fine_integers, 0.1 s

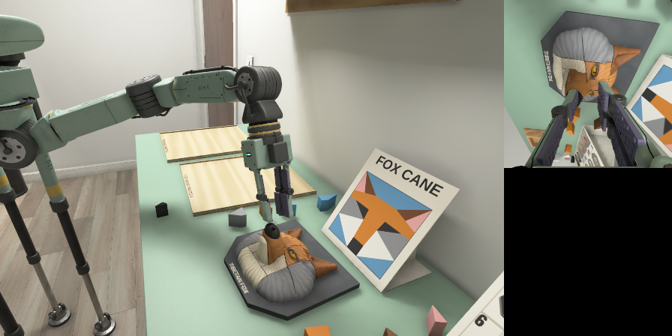R 920 -45 984, 24 -25 -94, 69 72 -2, 29. Base. Camera 985 -510 1311, -22 87 -45, 97 25 2
92004,-4533,98352,10468,26131,-2080,2910,0,0,0

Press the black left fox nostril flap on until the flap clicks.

92004,-4533,97852,10458,26133,-2073,2910,-21,9,1
